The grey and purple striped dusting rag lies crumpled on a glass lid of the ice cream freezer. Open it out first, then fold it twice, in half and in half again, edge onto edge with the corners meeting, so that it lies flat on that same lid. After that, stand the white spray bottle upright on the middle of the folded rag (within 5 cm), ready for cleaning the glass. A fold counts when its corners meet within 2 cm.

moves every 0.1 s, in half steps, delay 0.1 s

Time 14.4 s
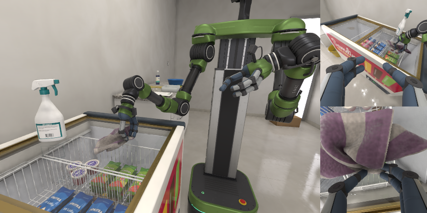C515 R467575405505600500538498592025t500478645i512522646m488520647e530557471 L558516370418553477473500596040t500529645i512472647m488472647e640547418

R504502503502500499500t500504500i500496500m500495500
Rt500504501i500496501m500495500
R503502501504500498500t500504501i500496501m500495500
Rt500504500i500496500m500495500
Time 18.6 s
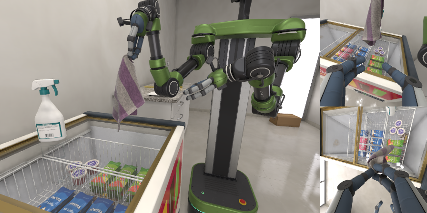C515 R475489389476592470503532595000t500493644i512508646m488501646e510523444 L527522386412547504505500600038t500528645i512473647m488474646e626541421

hold
L503498501
R503498501
L503496501
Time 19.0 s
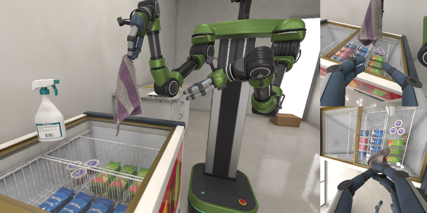C515 R475489389476592470504532595000t500493644i512508646m488501646e510523444 L527522386412547504504500600038t500528645i512473647m488474646e626541420

hold
hold
hold
hold
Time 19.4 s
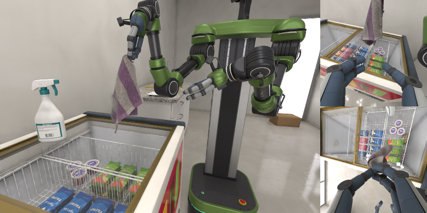C515 R475489389476592470504532595000t500493644i512508646m488501646e510523444 L527522386412547504504500600038t500528645i512473647m488474646e626541420

hold
hold
hold
hold
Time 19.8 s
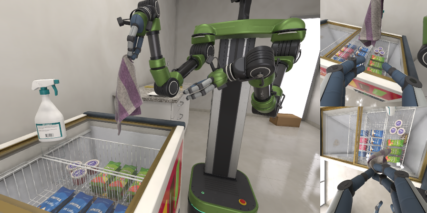C515 R475489389476592470504532595000t500493644i512508646m488501646e510523444 L527522386412547504504500600038t500528645i512473647m488474646e626541420

hold
hold
hold
hold
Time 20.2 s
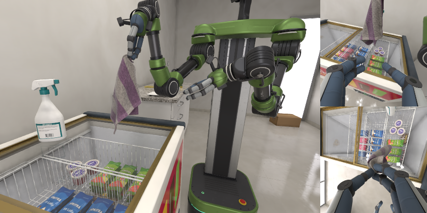C515 R475489389476592470504532595000t500493644i512508646m488501646e510523444 L527522386412547504504500600038t500528645i512473647m488474646e626541420

hold
hold
hold
hold
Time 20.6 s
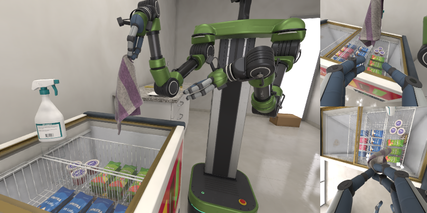C515 R475489389476592470504532595000t500493644i512508646m488501646e510523444 L527522386412547504504500600038t500528645i512473647m488474646e626541420

hold
hold
hold
hold
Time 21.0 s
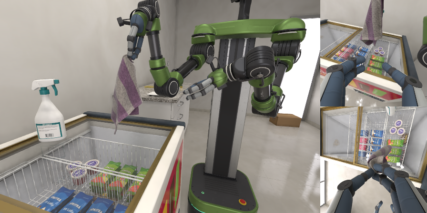C515 R475489389476592470504532595000t500493644i512508646m488501646e510523444 L527522386412547504504500600038t500528645i512473647m488474646e626541420

hold
hold
hold
hold
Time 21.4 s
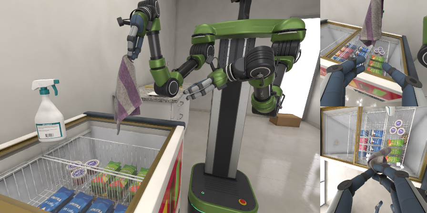C515 R475489389476592470504532595000t500493644i512508646m488501646e510523444 L527522386412547504504500600038t500528645i512473647m488474646e626541420

hold
hold
hold
hold
